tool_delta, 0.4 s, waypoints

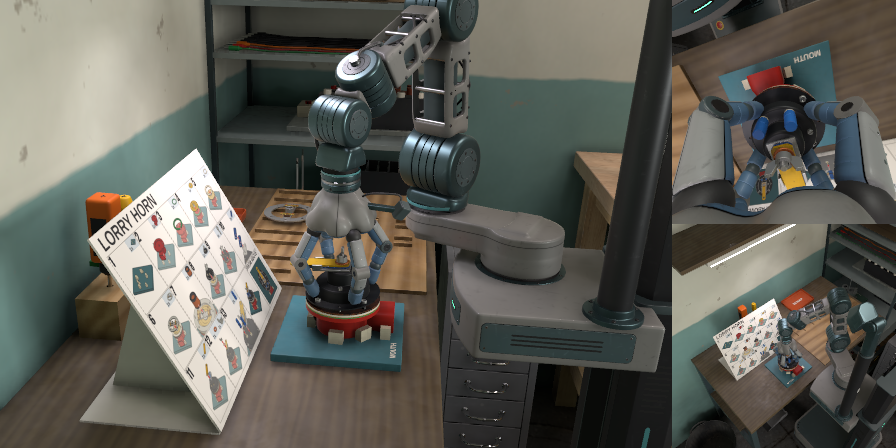R 21 481 994, 4 100 3, -93 5 -38, 78, tips 0 -48 157, 48 0 157, 0 48 157, -49 0 157. Base. Camera 582, 1 36 93, 100 -2 0

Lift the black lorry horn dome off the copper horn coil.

R500499495495502500485t500534487i450500476m500450476r550500476 B500500500
